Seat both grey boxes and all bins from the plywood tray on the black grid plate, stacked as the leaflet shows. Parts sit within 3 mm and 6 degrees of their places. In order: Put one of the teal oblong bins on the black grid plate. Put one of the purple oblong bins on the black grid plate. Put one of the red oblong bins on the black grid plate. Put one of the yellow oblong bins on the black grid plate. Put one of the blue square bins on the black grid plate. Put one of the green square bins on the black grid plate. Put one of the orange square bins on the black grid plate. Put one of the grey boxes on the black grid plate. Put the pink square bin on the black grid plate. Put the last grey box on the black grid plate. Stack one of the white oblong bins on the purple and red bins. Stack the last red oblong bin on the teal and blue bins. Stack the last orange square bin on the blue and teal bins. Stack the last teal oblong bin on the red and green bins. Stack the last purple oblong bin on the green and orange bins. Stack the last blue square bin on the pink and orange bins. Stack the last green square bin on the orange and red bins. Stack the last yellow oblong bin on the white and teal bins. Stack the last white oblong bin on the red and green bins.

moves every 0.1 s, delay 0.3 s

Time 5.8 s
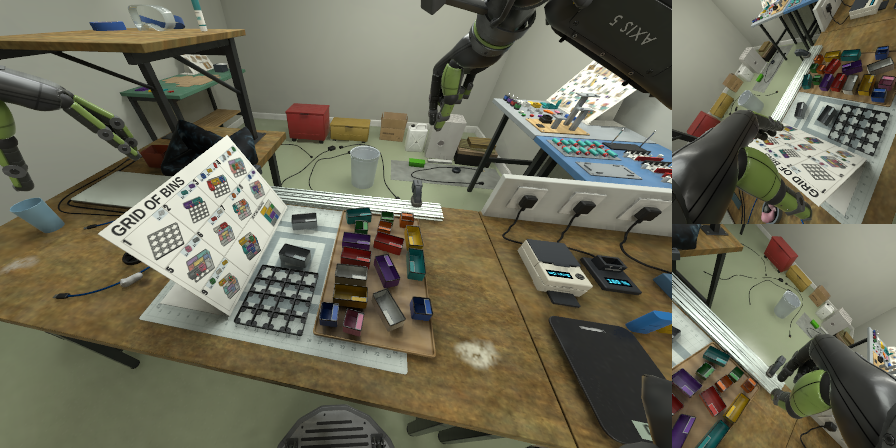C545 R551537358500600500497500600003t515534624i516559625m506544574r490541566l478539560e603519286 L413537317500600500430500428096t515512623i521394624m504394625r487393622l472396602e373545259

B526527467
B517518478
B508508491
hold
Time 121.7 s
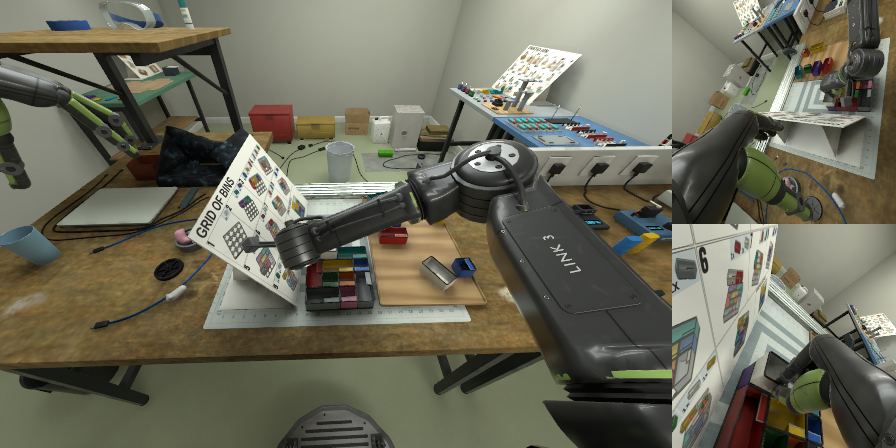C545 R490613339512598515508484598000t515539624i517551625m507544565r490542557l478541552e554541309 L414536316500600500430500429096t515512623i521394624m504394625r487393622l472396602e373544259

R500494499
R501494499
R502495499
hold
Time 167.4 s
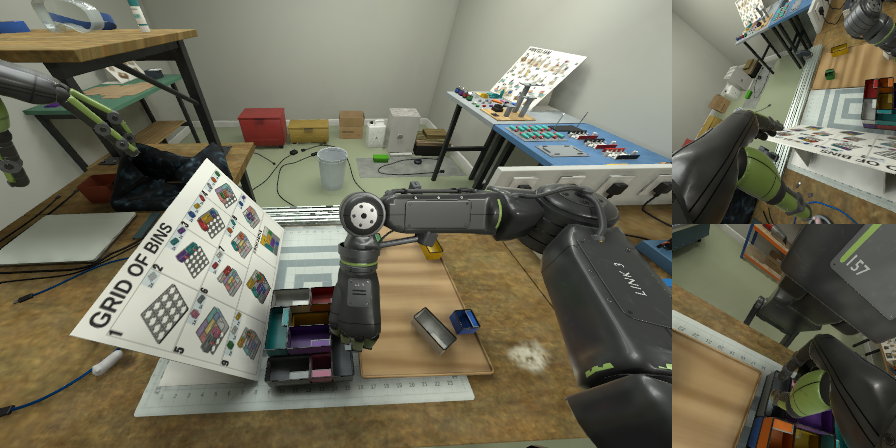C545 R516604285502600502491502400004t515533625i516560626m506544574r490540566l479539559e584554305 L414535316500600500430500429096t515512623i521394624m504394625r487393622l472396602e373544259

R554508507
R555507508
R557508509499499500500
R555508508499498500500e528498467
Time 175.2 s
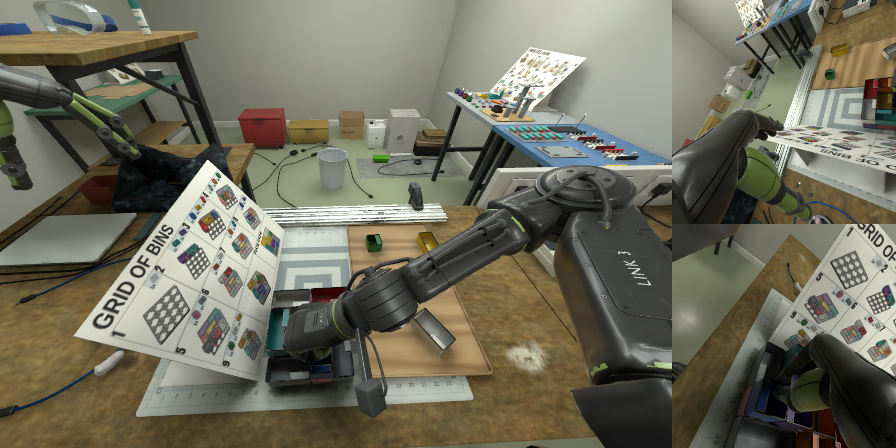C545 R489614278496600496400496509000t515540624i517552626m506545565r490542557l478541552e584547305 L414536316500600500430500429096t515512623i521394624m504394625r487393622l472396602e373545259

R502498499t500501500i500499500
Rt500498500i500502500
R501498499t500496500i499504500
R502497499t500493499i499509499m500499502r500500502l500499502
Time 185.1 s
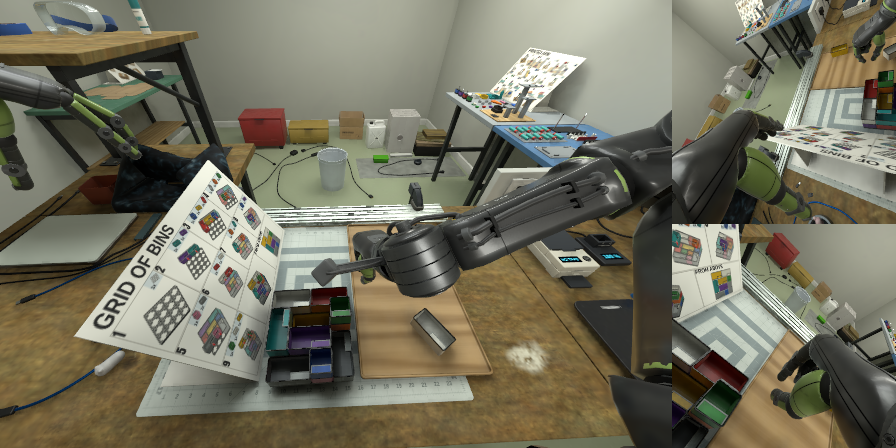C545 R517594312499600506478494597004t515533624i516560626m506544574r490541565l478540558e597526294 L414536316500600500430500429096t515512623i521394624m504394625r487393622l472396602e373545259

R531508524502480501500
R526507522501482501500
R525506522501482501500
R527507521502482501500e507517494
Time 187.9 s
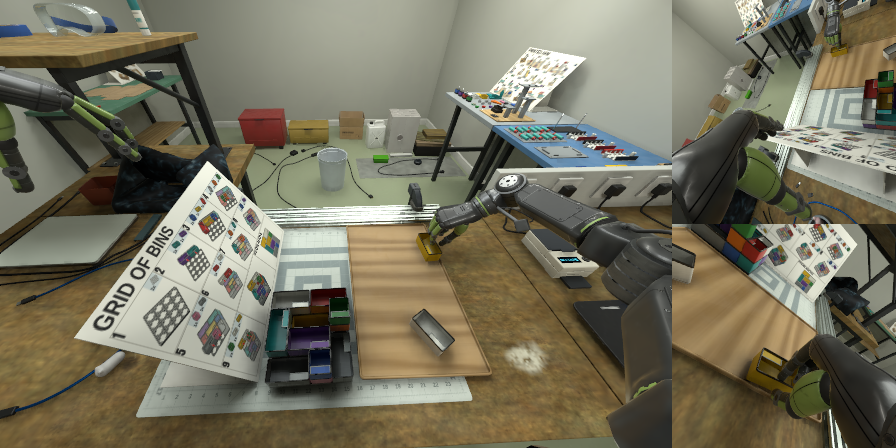C545 R577623355484599500401484502003t515533624i516560626m507543574r490540566l479540559e611563285 L414537316500600500430500429096t515512623i521394624m504394625r487393622l472396602e372546258

hold
R499498498
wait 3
Rt500504500i500494500
hold
Rt500504500i501493499
Rt500504500i501494499
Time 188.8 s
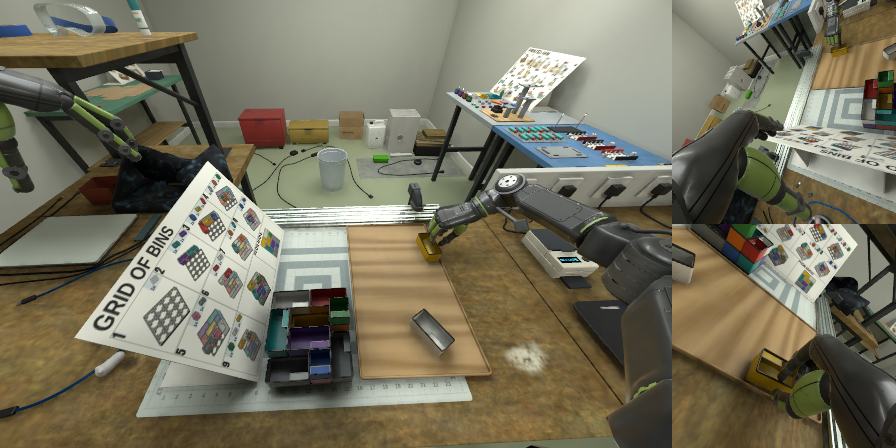C545 R577623355485599501401485502003t515533624i516560626m507543574r490540566l479540559e611563285 L414537316500600500430500429096t515512623i521394624m504394625r487393622l472396602e372546259

R500496499t500504500
R501490498t500504500i500498500
R495484496500497500500t500503499i500496499
R484480491500493500500t500506497i501492497m500500497r500500497l500500498e500489503
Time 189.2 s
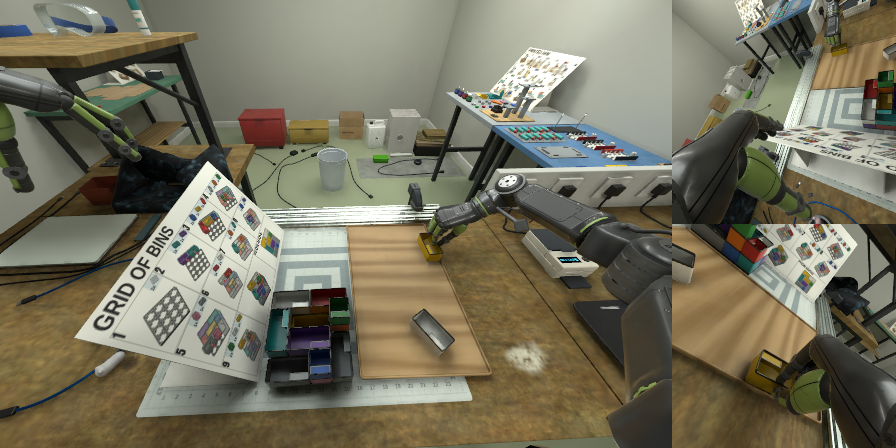C545 R577623355485599501401485502000t515538624i516553626m506543574r490540566l479540559e611563285 L414537316500600500430500429096t515512623i521394624m504394625r487393622l472396602e372546259

R471479486500487500500e497488505
R460480482500482500500t501509497i502491497m500500497r500500497l501500497e492491510
R451481480500479500500t501509498i501493498m500500497r500500497e486494514 Le501499501
R448482478500478500500m500500497r500500497l501501498e483493517
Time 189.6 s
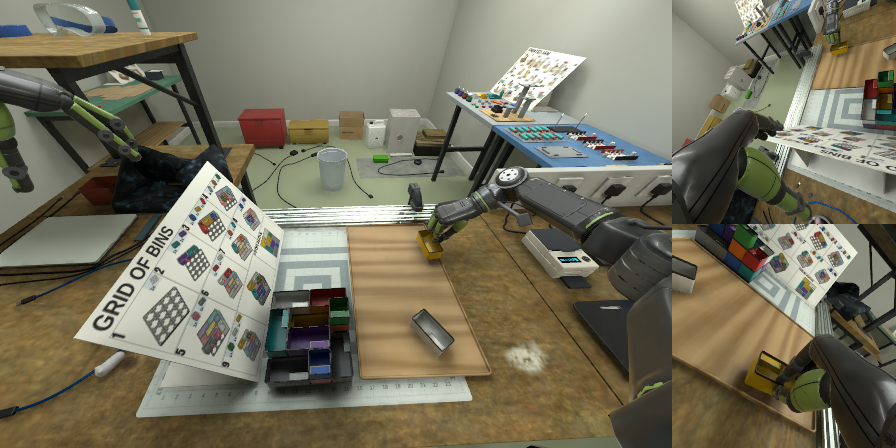C545 R574617353484599500401484497000t515539624i516552626m506543573r490540565l479540559e612560285 L414537316500600500430500429096t515512623i521394624m504394625r487393622l472396602e372545259

R448481477500478500500i501492497m500500497r500500497l500500498
R448481476499478500500
R448480476499478501500m500500497r500501498l500500498
R449482476500477501500e469493521
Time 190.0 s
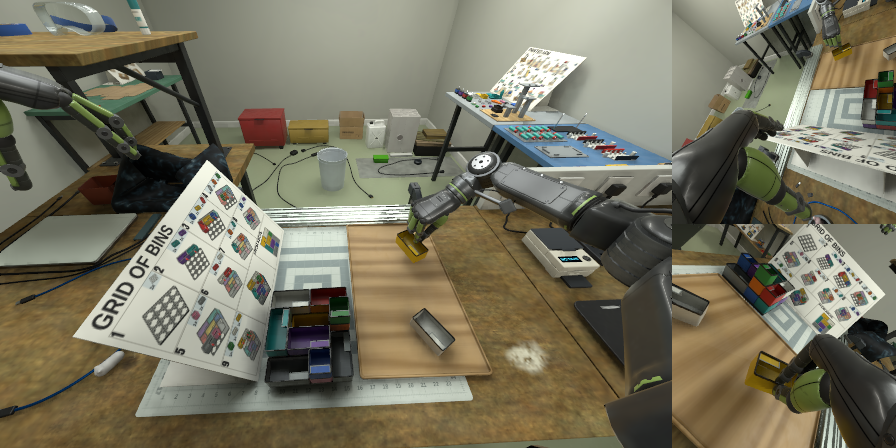C545 R554608345486599496406485469000t515539624i517552626m507543569r490540561l479540556e608555290 L414536316500600500430500429096t515512623i521394624m504394625r487393622l472396602e373545259

R449485476500477500500e465492521
R449486477500478500500m500501499r500501498l500501499e460494521
R449488478499478501500e454495520
R450490477499478501500
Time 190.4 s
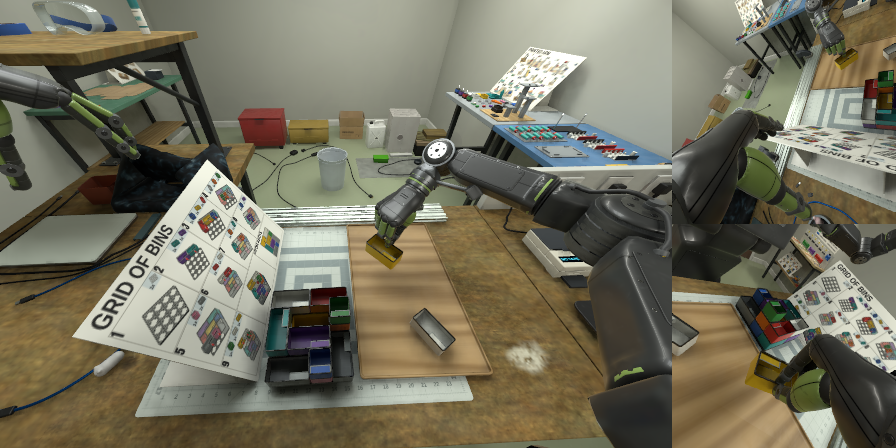C545 R532601336488599491422485439000t515539624i517552626m507543566r490541559l479540553e597553298 L414536316500600500430500429096t515512623i521394624m504394625r487393622l472396602e373545259

R449494476500478500500
R449496476500478500500
R448500475500478501500e438501508
R448506475500478501500e435501502
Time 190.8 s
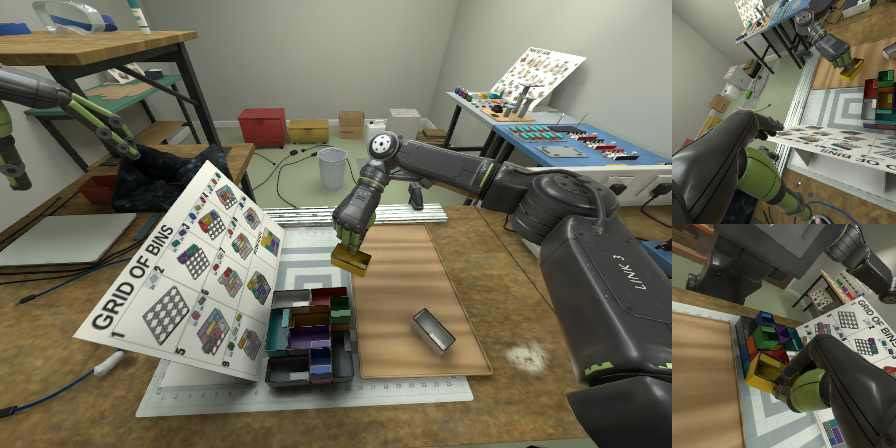C545 R509596326492599486447484417000t515539624i517552626m507544565r490542557l478541552e579550306 L414536316500600500430500429096t515512623i521394624m504394625r487393622l472396602e373545259

R455511477501481500500e440503498
R466514482501485500500
R481511489500490501500
R493505494500496501500
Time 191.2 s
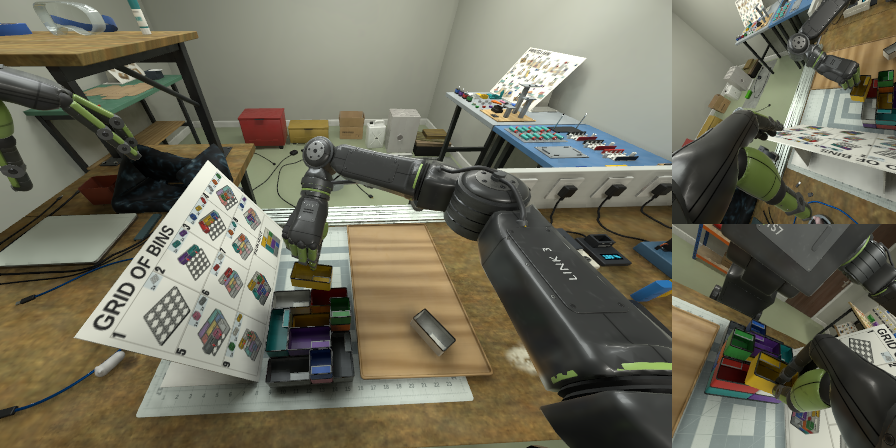C545 R487597316496599484477484404000t515539624i517552626m507544565r490542557l478541552e554551310 L414537316500600500430500429096t515512623i521394624m504394625r487393622l472396602e373545259

hold
hold
hold
hold
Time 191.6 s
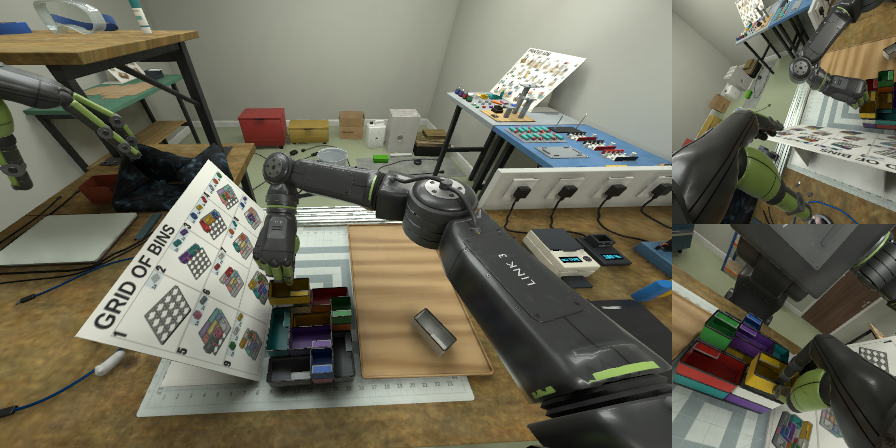C545 R477601311499599484493484402000t515539624i517552626m507544565r490542557l478541552e541553309 L414536316500600500430500429096t515512623i521394624m504394625r487393622l472396602e374545259

R500502499500501498500
R501505500500501497500
R501505500500501498500
R501503499
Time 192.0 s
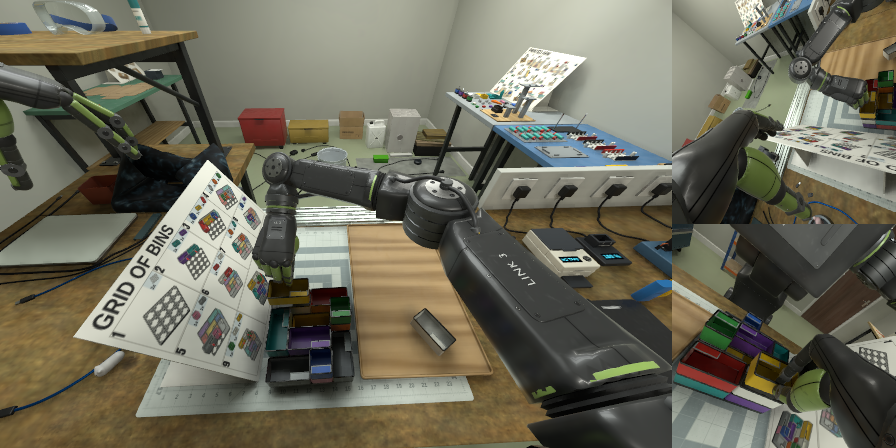C545 R476601311498599484492484402000t515539624i517552626m507544565r490542557l478541552e540553309 L414536316500600500430500429096t515512623i521394624m504394625r487393622l472396602e373545259

R501503499
R501504499
hold
hold
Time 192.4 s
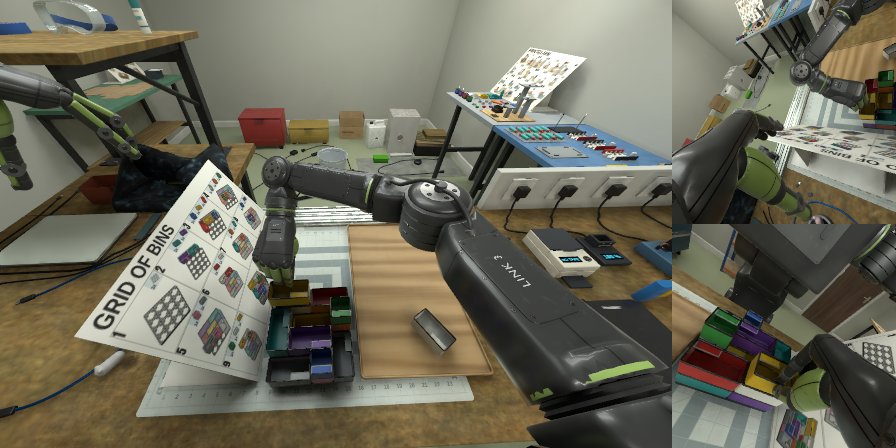C545 R476603312501599484490484402000t515539624i517552626m507544565r490542557l478541552e539554308 L414536316500600500430500429096t515512623i521394624m504394625r487393622l472396602e374545259

R502497498t502508497r499501500
R503495498
hold
hold
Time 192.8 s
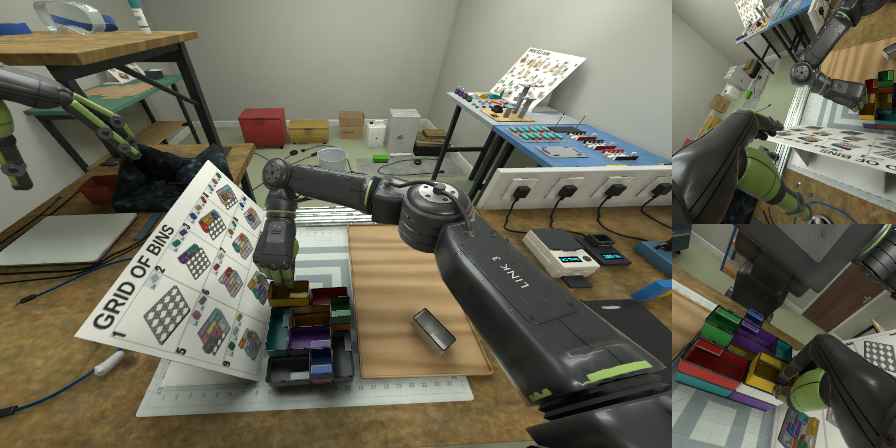C545 R476604312501599484490484402000t515539624i517552626m507544565r490542557l478541552e538555308 L414536316500600500430500429096t515512623i521394624m504394625r487393622l472396602e373545259

R501500499
R501501499
R501502499
R501503499
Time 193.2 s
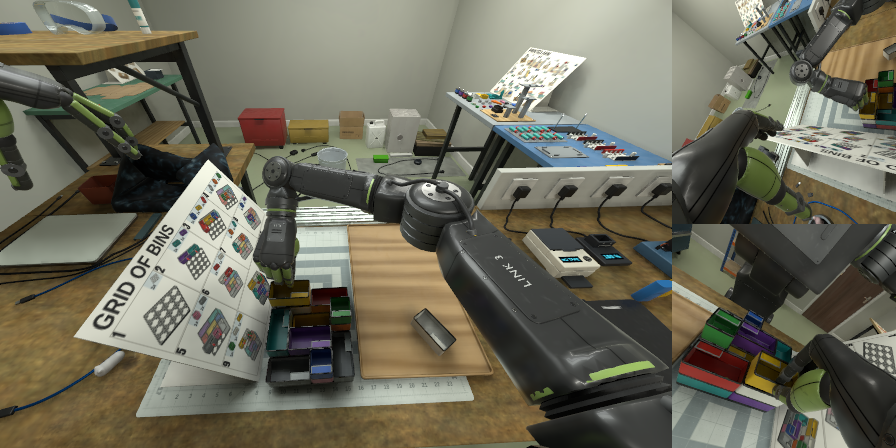C545 R477603312501599484490484402000t515539624i517552626m507544565r490542557l478541552e539554308 L414536316500600500430500429096t515512623i521394624m504394625r487393622l472396602e373545259

R501502498
hold
hold
Rt502506498i501494498
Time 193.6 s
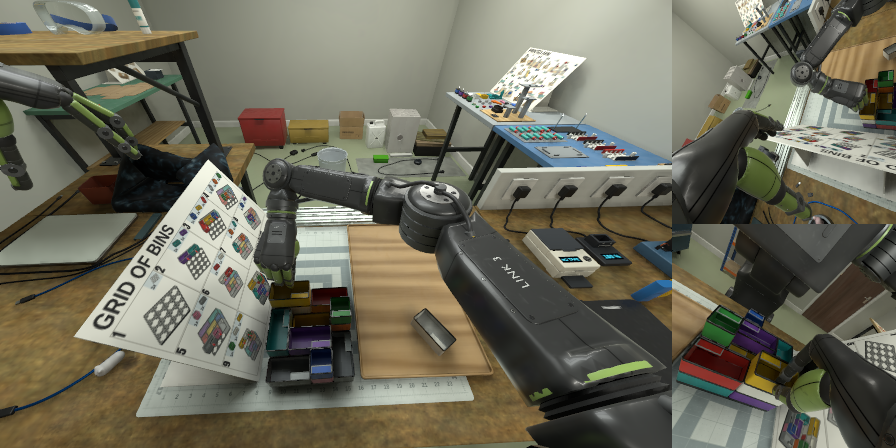C545 R476605312501599484490484402000t515540624i517552626m507544565r490542557l478541552e539555308 L414536316500600500430500429096t515512623i521394624m504394625r487393622l472396602e374545259

R501499499t500502499i500498499
R501498499t500499500i500501500
Rt500497500i500503500
R501498499t500495500i499505500
R501496500t500494500i499508500m500499503r500498503l500498502
R501489500t500497500i499506500m500498504r500498504l501498503
R502480498m500498505r500499503l501499505e499487501
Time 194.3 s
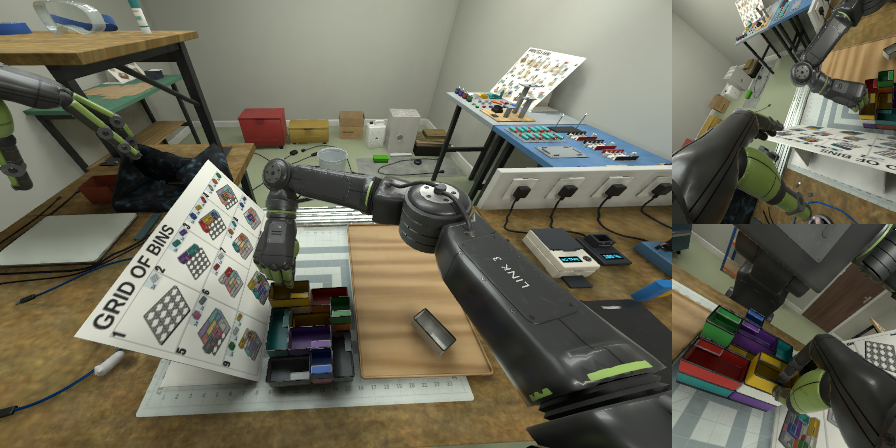C545 R476604312501599484490484402000t515538624i516553626m507544565r490542557l478541552e539555308 L414536316500600500430500429096t515512623i521394624m504394625r487393622l472396602e373545259

R507469497500502500500m500498504r500500502l501500504
R515463497500504500500m500500502r500500502l500500503
R527469496500508500500m500500502r500500502
R537481493500512500500r500500502l500500502e551490504
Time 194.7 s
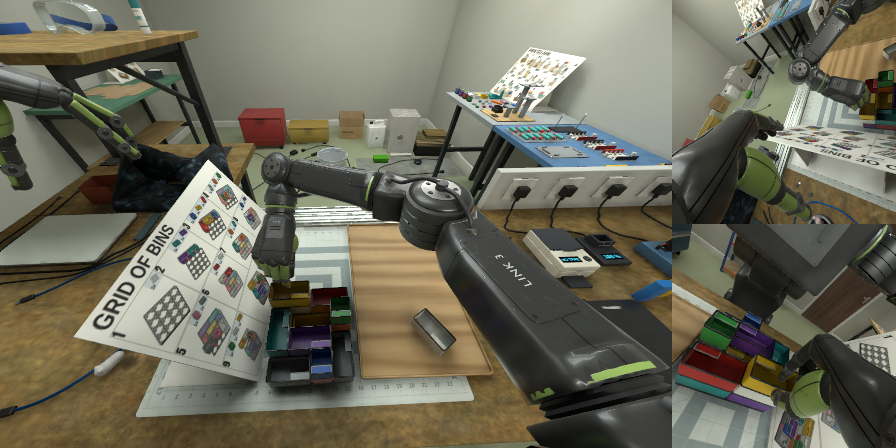C545 R476600312501599484490484402003t515533624i516560625m507543569r490541561l479539555e539552308 L414536316500600500430500429096t515512623i521394624m504394625r487393622l472396602e374545259

R545494491500516501500m500500502r500500502e562496501
R549503489499517501500m500501502r500500502e569503494
R551510488499518501500r500500502e568507488
R551513489500518500500e567508481
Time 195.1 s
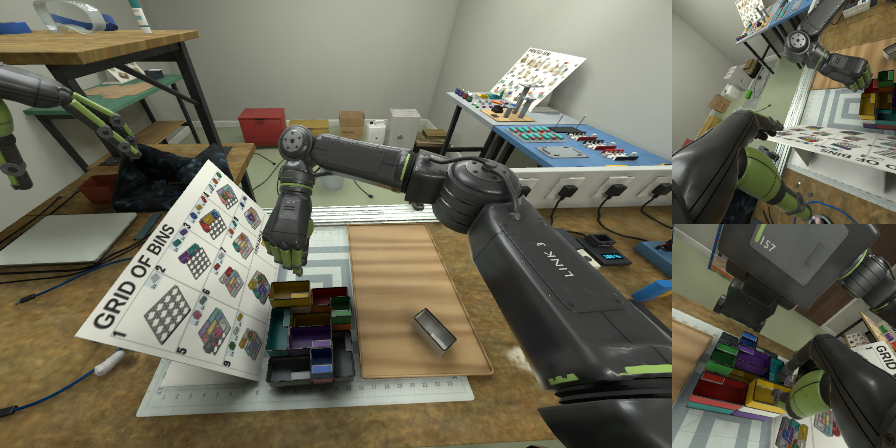C545 R486588310499599485479485403003t515533624i516560625m507542572r490541563l478539558e555546310 L414536316500600500430500429096t515512623i521394624m504394625r487393622l472396602e374545259

R552517490500518500500e564509475
R553521490499518501500e563511468
R554522491500518501500e559511463
R554522491500518500500e554510457
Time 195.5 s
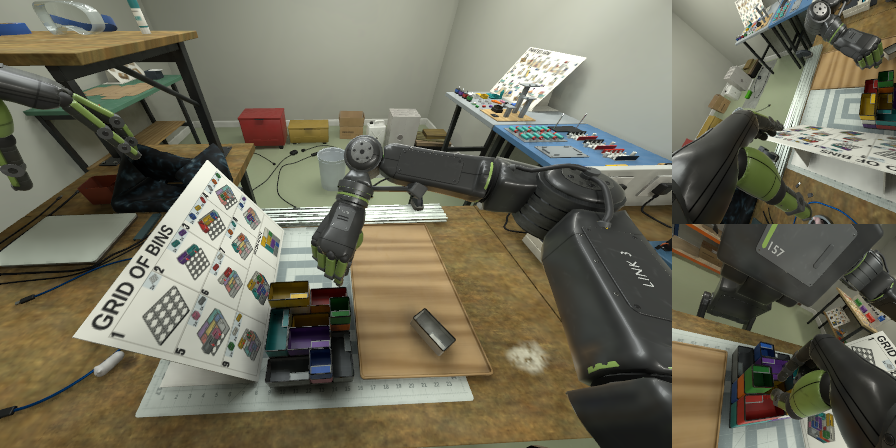C545 R507591306494599486455485412003t515533624i516560625m507543574r490541566l478539560e585548304 L414536316500600500430500429096t515512623i521394624m504394625r487393622l472396602e373545259

R553522490500518500500e550509452
R552522489500517500500e543507450
R550520490500517500500e536506449
R547518491500517500500e530502450
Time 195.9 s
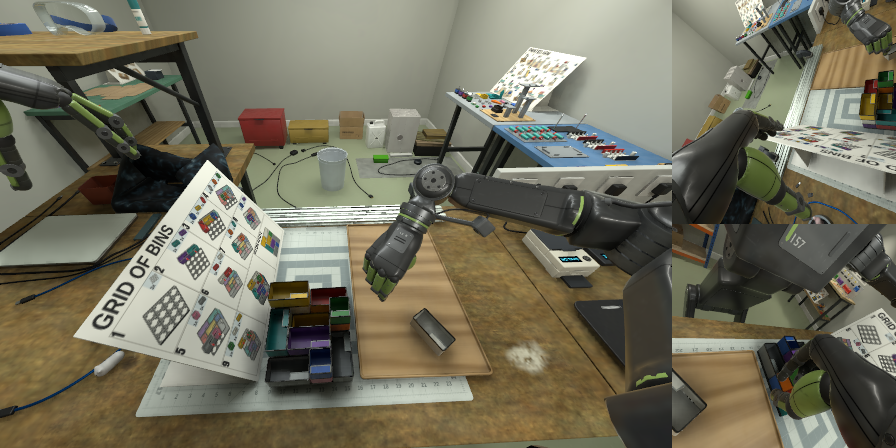C545 R529601302490599488433485428003t515533624i516560625m507543574r490541566l478539560e610552288 L414536316500600500430500429096t515512623i521394624m504394625r487393622l472396602e373545259

R539516492500514500500
R528513493500510500500
R514507496
R504502498500502499500
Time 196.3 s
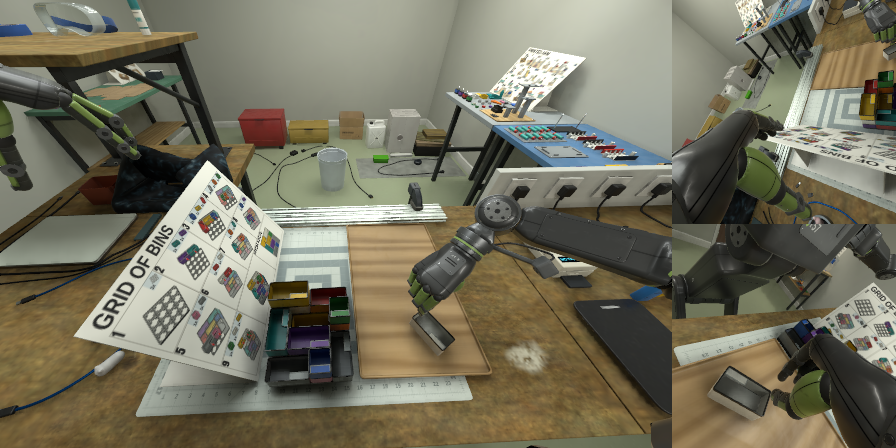C545 R550610298487599491416484448003t515533624i516560625m507543574r490541566l478539560e626554266 L414536316500600500430500429096t515512623i521394624m504394625r487393622l472396602e373545259

hold
hold
R501509499
R501518499
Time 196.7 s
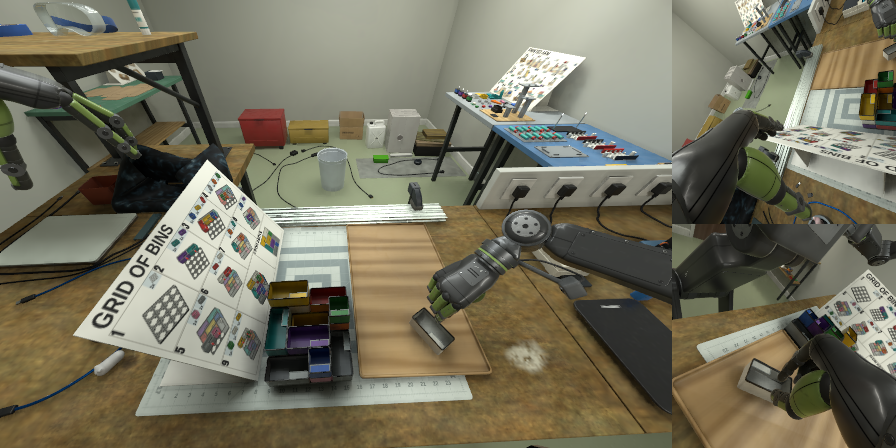C545 R558614297486599493411484456003t515533624i516560625m507543574r490541566l478539560e630555257 L414536316500600500430500429096t515512623i521394624m504394625r487393622l472396602e373545260

R501518500
R501514500
hold
R500502499
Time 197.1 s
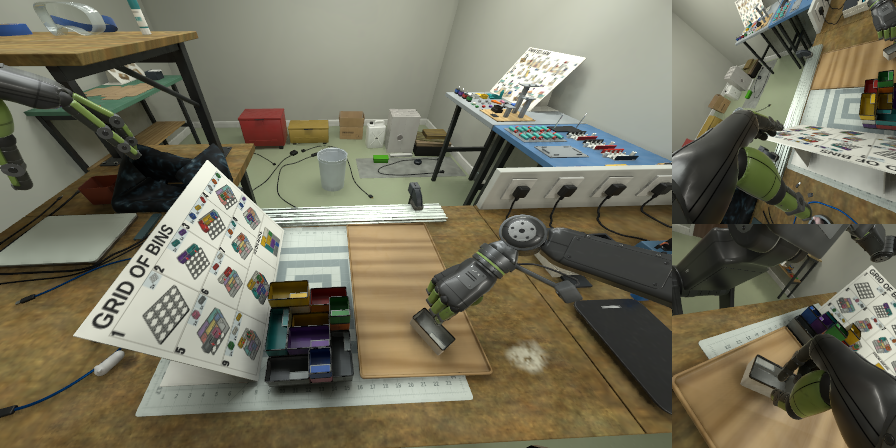C545 R558618297486599493411485457003t515533624i516560625m507543574r490541566l478539560e630556258 L414536316500600500430500429096t515512623i521394624m504394625r487393622l472396602e373545259

hold
R500499499
Rt500504500i500495500
hold
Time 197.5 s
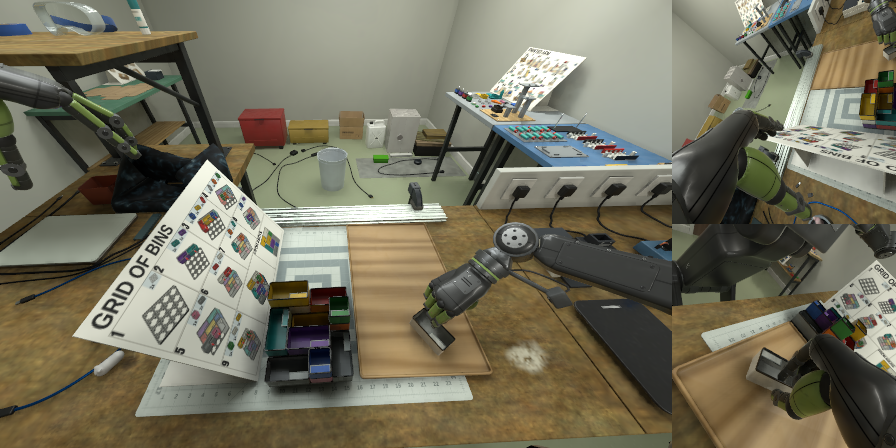C545 R558622297486599493411484457003t515533624i516560625m507543574r490541566l478539560e629557259 L414536316500600500430500429096t515512623i521394624m504394625r487393622l472396602e373545259

Rt500504500i501495500
Rt500504500i501494500
Rt500504500i501495500
Rt500504500
R500498499t500501500
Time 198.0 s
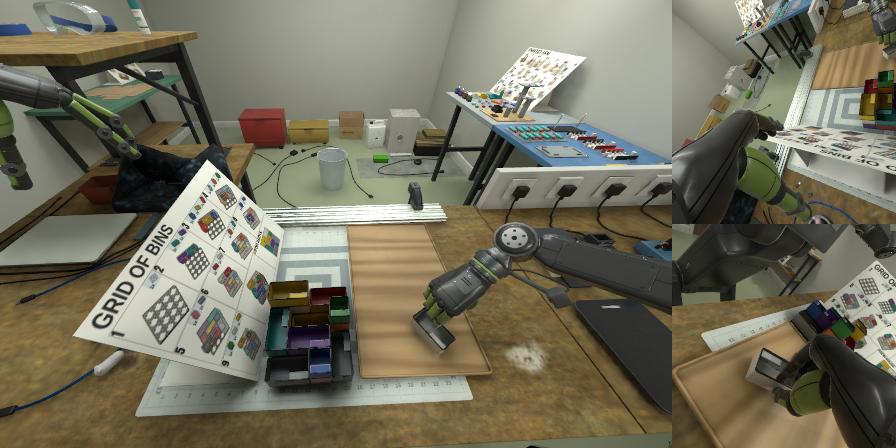C545 R558622297486599493411485457000t515537624i516556626m507543574r490541566l478539560e629557259 L414536316500600500430500429096t515512623i521394624m504394625r487393622l472396602e373545259

R498493500501499500500t501504498i501493497r500500499l501500499
R494486501501497501500t501507497i501491497m500500497r500500497l501500497
R488480502500494501500
R481477503499492500500t501508498m500500497r500500497
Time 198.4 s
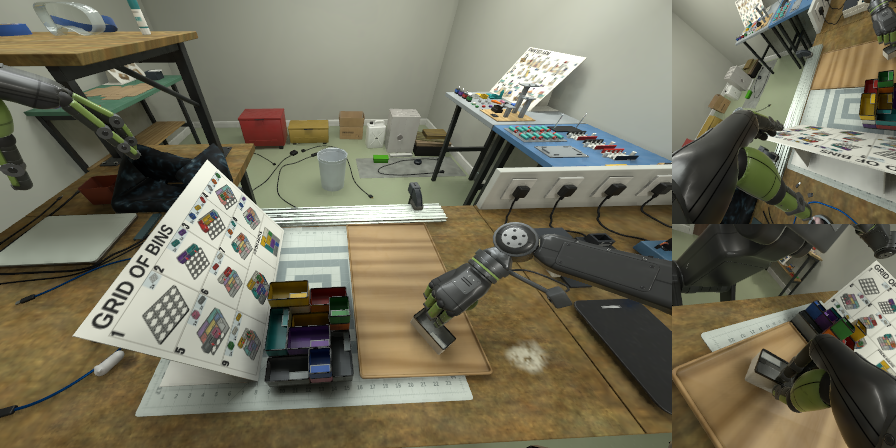C545 R558622297486599493411485456000t515539625i517553626m507543574r490541566l478539560e629557259 L414536316500600500430500429096t515512623i521394624m504394625r487393622l472396602e373545259

R474476506500488500500m500500497r500500497l500500498
R470475508500485500500m500500497l500500498
R466474509500484500500e473492543
R464474509500483500500m500500497r500501497l501501498e467489545
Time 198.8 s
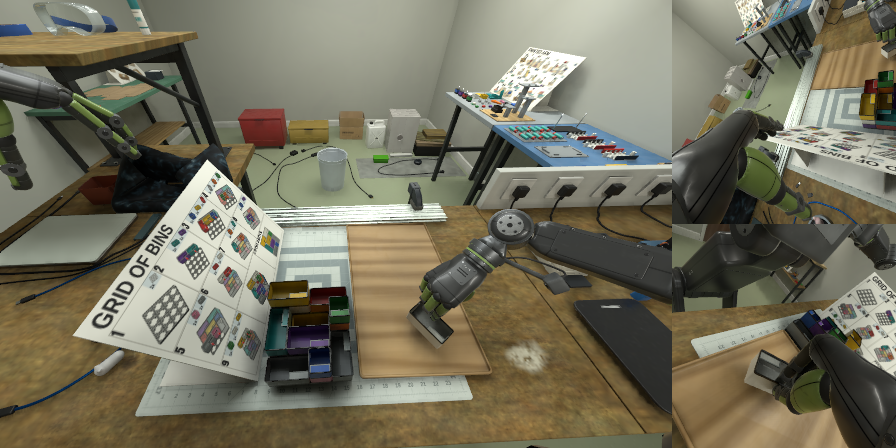C545 R553614298486599492415484450000t515539624i517551626m507543571r490541563l479539557e627556264 L414536316500600500430500429096t515512623i521394624m504394625r487393622l472396602e373545259

R463474510500482500500
R463473511500482500500
R462472512500482500500m500501498r500501498l500501498
R462472512500481500500e451487535
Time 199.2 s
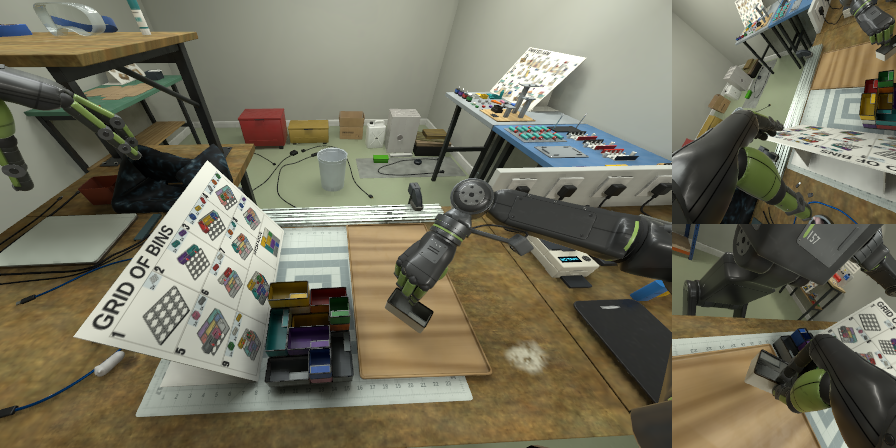C545 R539604302489599489430484431000t515539624i517552626m507543568r490541560l479540555e617553281 L414537316500600500430500429096t515512623i521394624m504394625r487393622l472396602e373545259

R462474510500481500500e449486530
R462477509501482500500e446488526
R463481509501482501500e446492521
R464485509500482501500e443492517
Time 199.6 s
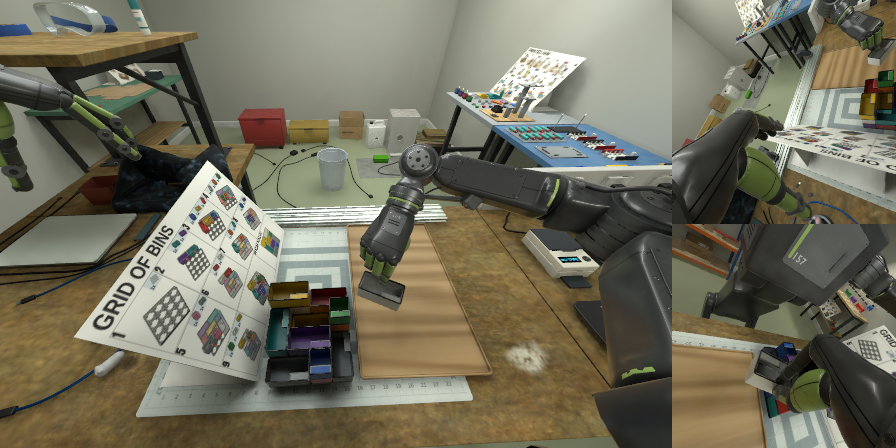C545 R523592308492599486451484414000t515539624i517552626m507544565r490542557l479541552e598549298 L414537316500600500430500429096t515512623i521394624m504394625r487393622l472396602e373545259

R469492507500484500500
R476500506500487500500
R483510504501491500500
R488520503501493500500
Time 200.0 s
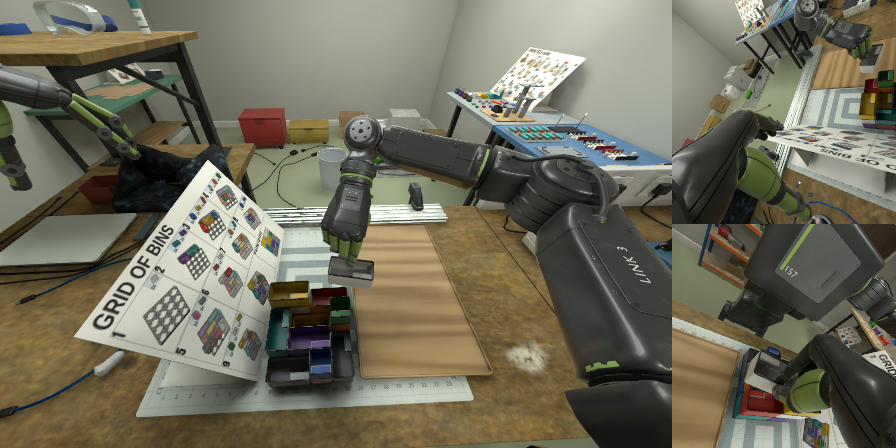C545 R507584312496599484477484404000t515539624i517552626m507544565r490542557l479541552e575544307 L414536316500600500430500429096t515512623i521394624m504394625r487393622l472396602e373545259

R495530501
R499535500e494517501
R501530499e498512501
R501520498
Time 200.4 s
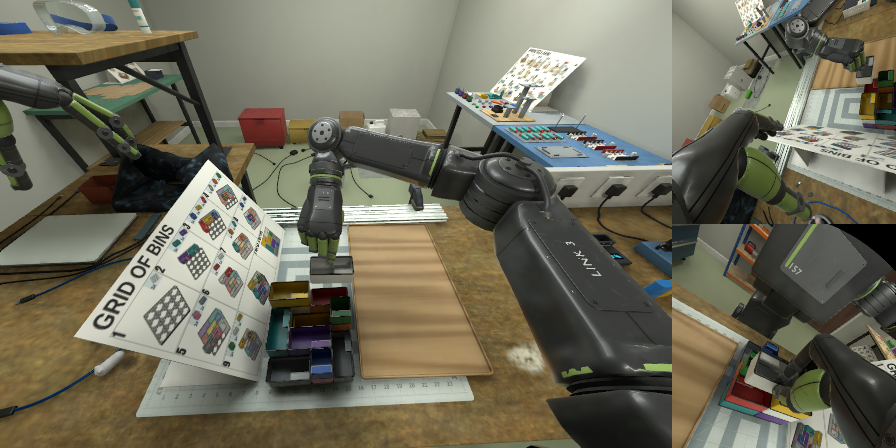C545 R498588315499599484492484402000t515539624i517552626m507544565r490542557l479541552e561546310 L414536316500600500430500429096t515512623i521394624m504394625r487393622l472396602e373545259

R501510498
hold
hold
hold
